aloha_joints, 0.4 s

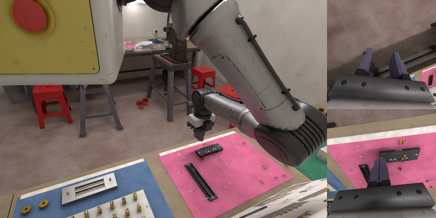R joints -30 40 1 115 35 -80 -8, 232 -410 85, 0 0 -100, 39 -92 0, 0. L joints 91 24 -135 97 71 -33 75, 514 117 190, 18 -19 -96, -20 -97 16, 40. Torso joints 545. Base. Camera -339 -189 554, 86 -11 -51, -10 -99 3
[1.588, 0.418, -2.350, 1.692, 1.239, -0.577, 1.308, 0.43, -0.530, 0.697, 0.018, 2.008, 0.604, -1.403, -0.131, 0.00, 0.545, 0.000, 0.000, 0.000]

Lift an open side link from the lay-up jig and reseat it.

[1.437, 0.450, -2.192, 1.826, 0.698, -0.610, 1.568, 0.24, -0.571, 0.804, 0.005, 2.136, 0.664, -1.427, -0.252, 0.00, 0.545, 0.000, 0.000, 0.000]
